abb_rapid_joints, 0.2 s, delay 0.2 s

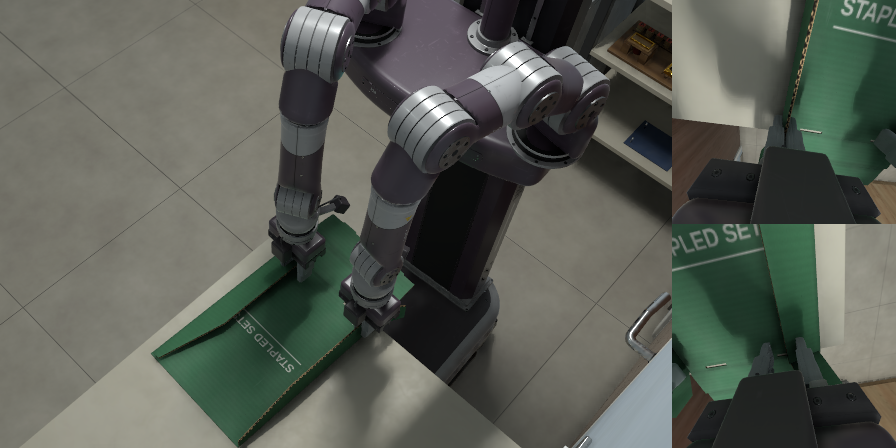R joints -23 53 21 99 -2 8 30, 392 -52 890, 0 0 -100, -9 -100 1, 34. L joints -12 55 16 105 -2 5 8, 402 118 894, 0 0 -100, -9 -100 0, 7. Torso joints 849. Base. Camera 964 441 2192, -44 -32 -84, -65 76 5
T_ROB_R: MoveAbsJ [-22.6,52.9,21.1,98.5,-1.9,7.5,29.7], vmax, fine, tool0;
T_ROB_R: g_MoveTo 34.1;
T_ROB_L: MoveAbsJ [-11.9,54.6,15.9,104.5,-1.5,5.1,8.3], vmax, fine, tool0;
T_ROB_L: g_MoveTo 6.6;
Set_torso [848.7];
Set_base [0.0,0.0,0.0];

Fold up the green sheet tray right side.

T_ROB_R: MoveAbsJ [-21.0,50.6,21.6,100.6,0.6,7.1,25.6], vmax, fine, tool0;
T_ROB_R: g_MoveTo 33.5;
T_ROB_L: MoveAbsJ [-11.9,54.6,15.9,104.5,-0.8,5.1,7.5], vmax, fine, tool0;
T_ROB_L: g_MoveTo 4.4;
Set_base [0.1,0.0,0.0];
